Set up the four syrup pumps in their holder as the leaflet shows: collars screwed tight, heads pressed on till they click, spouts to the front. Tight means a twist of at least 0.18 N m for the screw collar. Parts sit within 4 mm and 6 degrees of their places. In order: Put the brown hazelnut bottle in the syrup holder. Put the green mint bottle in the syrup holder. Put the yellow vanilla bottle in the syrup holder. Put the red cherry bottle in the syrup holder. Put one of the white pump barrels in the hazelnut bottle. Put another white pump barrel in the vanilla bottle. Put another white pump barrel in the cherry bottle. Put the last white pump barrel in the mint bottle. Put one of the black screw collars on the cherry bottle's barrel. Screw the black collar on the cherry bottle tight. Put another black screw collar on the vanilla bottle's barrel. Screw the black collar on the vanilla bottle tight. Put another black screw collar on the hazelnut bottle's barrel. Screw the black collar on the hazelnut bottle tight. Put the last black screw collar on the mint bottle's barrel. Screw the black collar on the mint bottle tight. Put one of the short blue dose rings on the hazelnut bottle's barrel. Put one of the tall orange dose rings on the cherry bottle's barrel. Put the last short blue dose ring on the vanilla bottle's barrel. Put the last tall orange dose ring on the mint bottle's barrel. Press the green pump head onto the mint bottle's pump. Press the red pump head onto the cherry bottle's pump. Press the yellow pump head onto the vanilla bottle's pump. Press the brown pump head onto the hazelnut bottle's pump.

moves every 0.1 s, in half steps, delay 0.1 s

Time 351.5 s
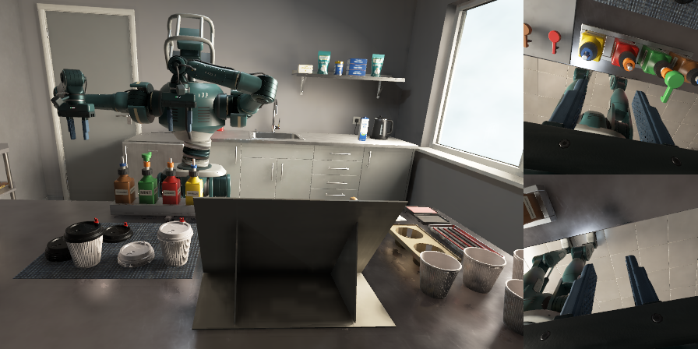C516 R325551537496600503400496493036e286520593 L429538526500600498400500493054e501498531

L592536509502498500500
L578560507
L559584505
L547598505
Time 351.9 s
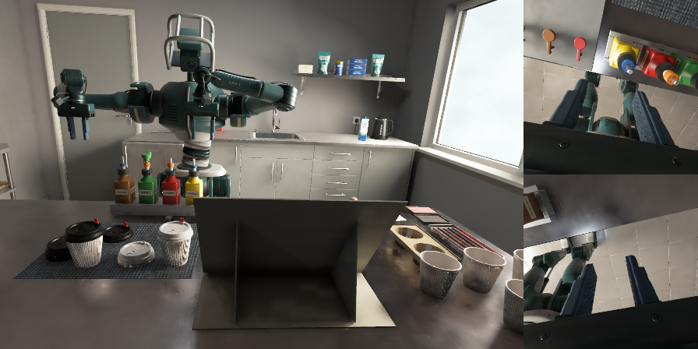C516 R325551537496600503400496493036e286520593 L447547528500600499400500492054e520505538

L543606506500498498500
L543608504e543548530
L541608504
L539606504
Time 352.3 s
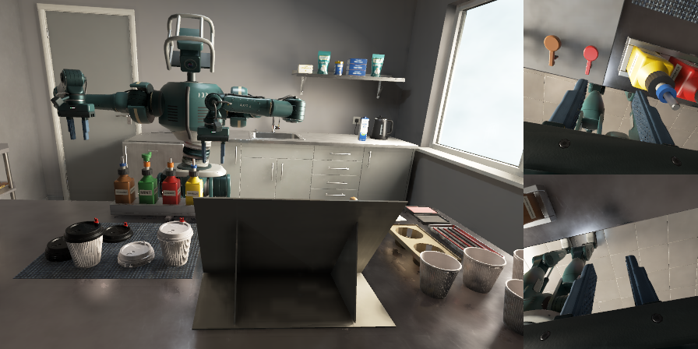C516 R325551537496600503400496493036e286520593 L455566529501600499400500491054e529516544

L537600505
L535592503500498500500
L529572502
L518552499
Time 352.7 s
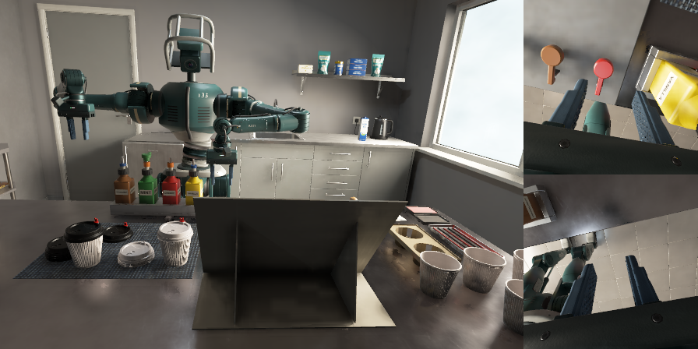C516 R325551537496600503400496493036e286520593 L464589530501600499400501490054e535526550

L510526499
L504508499
hold
hold
L500510500500502500500
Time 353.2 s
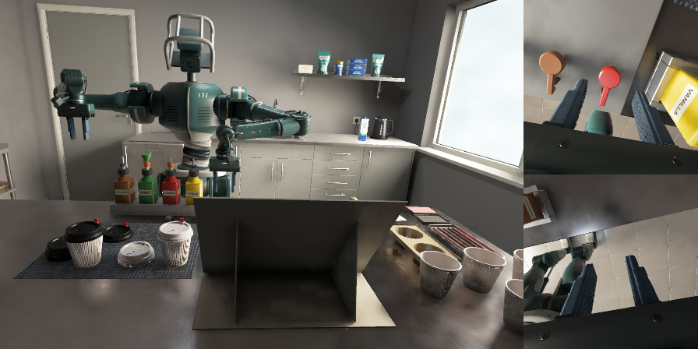C516 R325551537496600503400496493036e286520593 L466594530501600499400501490054e537529553

L500524500500504500500
L500540500500504500500
L500550502500504500500e496514499
L500552502
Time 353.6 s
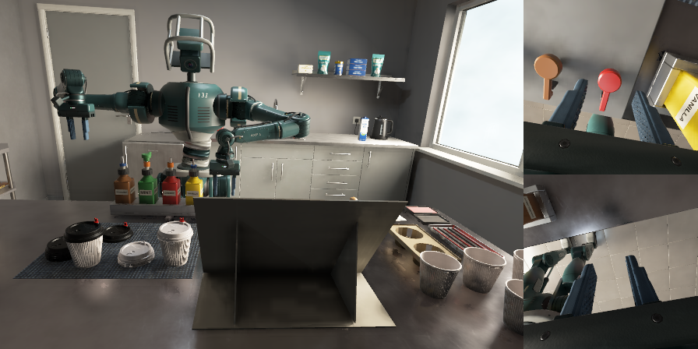C516 R325551537496600503400496493036e286520593 L466599530501600499400501492054e537531553

L500546500
L500532500
L500520500
hold
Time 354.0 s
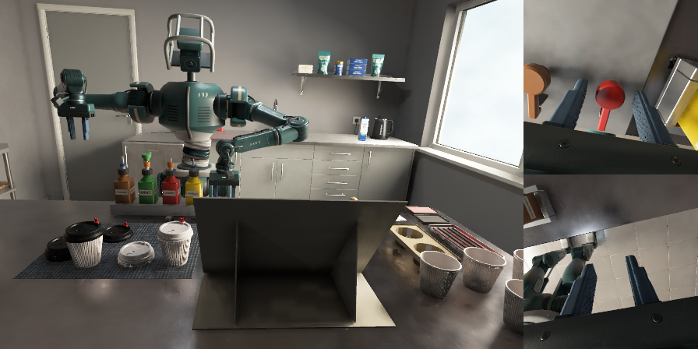C516 R325551537496600503400496493036e286520593 L466608530501600499400501493054e535534552

hold
hold
L502500500500500500460
L502500500500500500460
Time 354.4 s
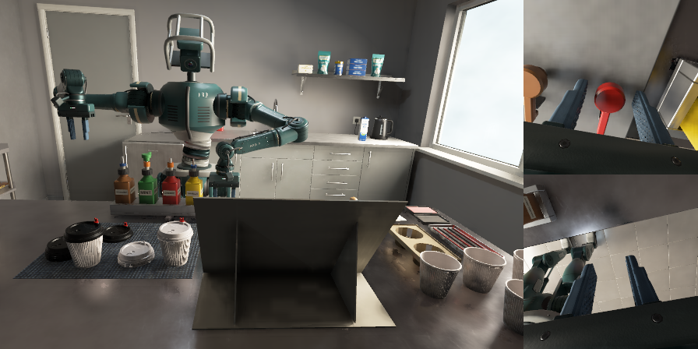C516 R325551537496600503400496493036e286520593 L466609530501600499400501493054e535535552

L500500500500500500460
L500500500500500500460
L500500500500500500466
L500500500
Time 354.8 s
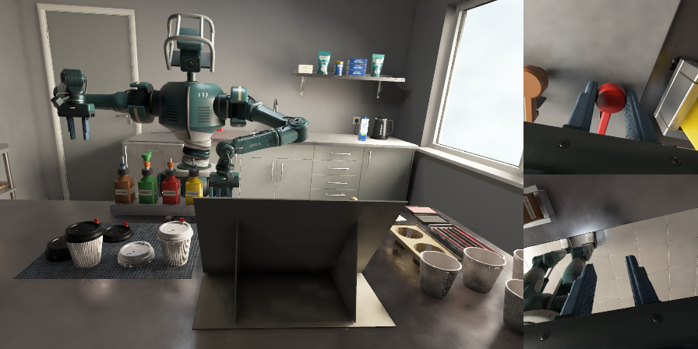C516 R325551537496600503400496493036e286520593 L466609530501600499400501493031e535535552

L500496500
L500488500
L500474500
L500460498
L500454500
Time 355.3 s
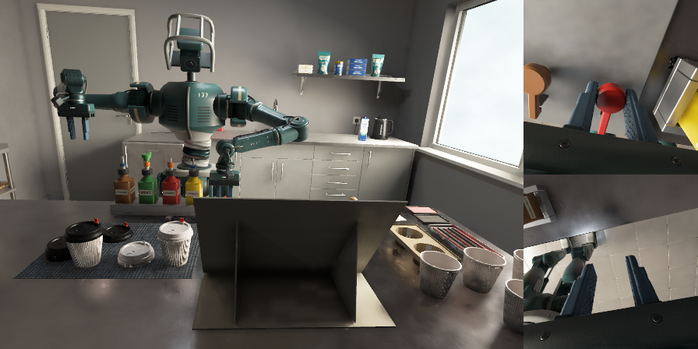C516 R325551537496600503400496493036e286520593 L466607530501600499400501493031e536534553

L500458500
L500470500
hold
hold
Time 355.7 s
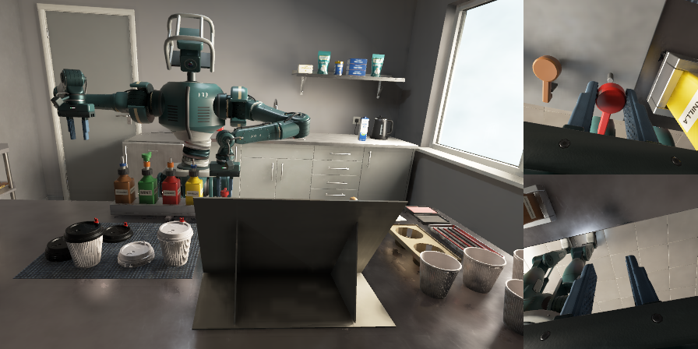C516 R325551537496600503400496493036e286520593 L466598530501600499400501493031e537531553

L500500500
hold
L498490500
L496474499
L494448499
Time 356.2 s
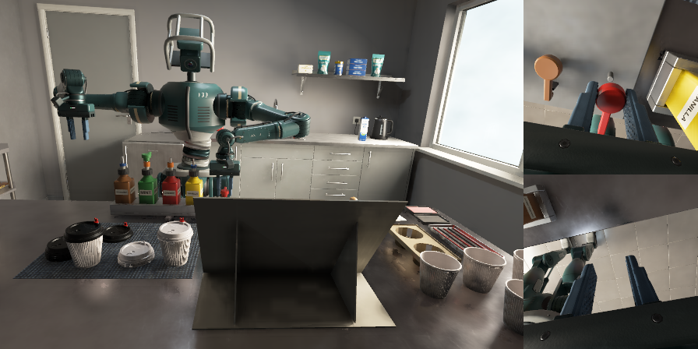C516 R325551537496600503400496493036e286520593 L466597530501600499400501493031e537530553

L490424499e497462490
L490406499e494452489
L490394499
L488392500
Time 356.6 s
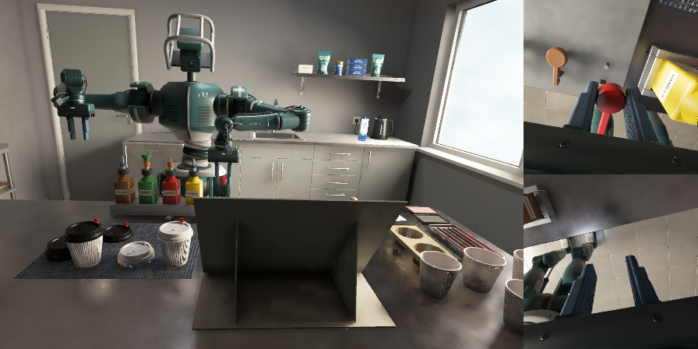C516 R325551537496600503400496493036e286520593 L464583530501600499400501493031e536523551

L484394498
L471406496
L453426495
L430452492e442464452
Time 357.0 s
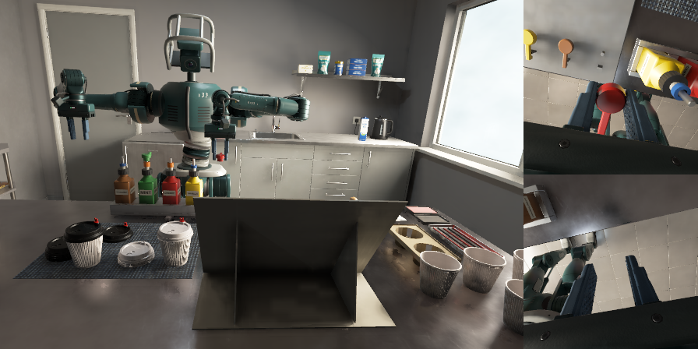C516 R325551537496600503400496493036e286520593 L460561529501600499400500493031e533514548

L409474489
L395490487
L389498488
L391500488
